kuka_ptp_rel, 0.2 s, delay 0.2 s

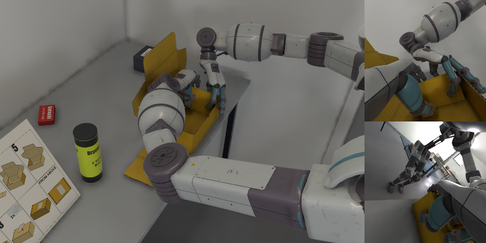R joints 77 57 -59 72 -64 100 51, 656 -421 852, 6 27 -96, -72 68 15, 46, tips 28 46 146, 32 149 145, 4 76 155. L joints 91 0 -85 62 114 -32 -44, 723 -395 887, -8 -45 -89, -19 89 -43, 69, tips 22 -11 153, 30 -105 154, 6 -98 154. Torso joints 473. Base. Camera 205 752 1810, 33 -69 -65, -88 -47 4

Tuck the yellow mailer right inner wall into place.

R: PTP_REL {A1 -0.01, A2 0.03, A3 0.00, A4 0.08, A5 0.01, A6 -0.03, A7 0.04}
R: GRIP(35.6)
R: SET_thumb({thumb_x 0.0, thumb_y 0.8, thumb_z 1.0})
R: SET_middle({middle_x -0.2, middle_y 1.5, middle_z -0.1})
L: PTP_REL {A1 -0.26, A2 -0.05, A3 0.07, A4 -0.10, A5 -0.10, A6 0.04, A7 -0.20}
L: GRIP(72.9)
L: SET_middle({middle_x 0.0, middle_y -3.4, middle_z 0.1})
